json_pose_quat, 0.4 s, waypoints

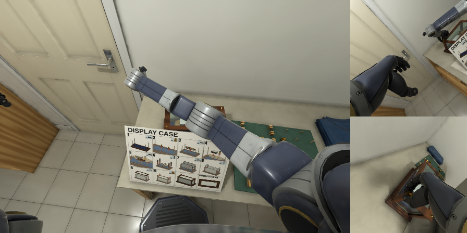R 570 -40 966, 1 0 -100, 4 -100 0, 7, tips 18 36 123, 23 56 124, 6 60 122, -10 40 65, -21 39 58. L 378 412 1259, 18 -11 -98, -85 49 -21, 66, tips 15 -6 125, 21 -87 125, 4 -87 125, -12 -88 122, -27 -89 109. Base. Head -9 56. Camera 102 -8 1577, 54 -8 -83, -15 -99 0
{"right": {"position": [0.570, -0.040, 0.966], "rotation": [0.000, -1.000, -0.021, -0.006], "gripper": 0.007, "thumb": [0.018, 0.036, 0.123], "index": [0.023, 0.056, 0.124], "middle": [0.006, 0.060, 0.122], "ring": [-0.010, 0.040, 0.065], "little": [-0.021, 0.039, 0.058]}, "left": {"position": [0.378, 0.412, 1.259], "rotation": [0.052, -0.497, 0.861, -0.091], "gripper": 0.066, "thumb": [0.015, -0.006, 0.125], "index": [0.021, -0.087, 0.125], "middle": [0.004, -0.087, 0.125], "ring": [-0.012, -0.088, 0.122], "little": [-0.027, -0.089, 0.109]}, "base": [0.000, 0.000, 0.000], "head": [-0.148, 0.986]}

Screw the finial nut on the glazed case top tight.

{"right": {"position": [0.566, -0.039, 0.964], "rotation": [-0.001, -1.000, -0.030, 0.001], "gripper": 0.000, "thumb": [0.019, 0.063, 0.111], "index": [0.021, 0.043, 0.119], "middle": [0.005, 0.045, 0.118], "ring": [-0.009, 0.040, 0.059], "little": [-0.021, 0.040, 0.054]}, "left": {"middle": [0.004, -0.088, 0.125], "little": [-0.027, -0.090, 0.109]}}
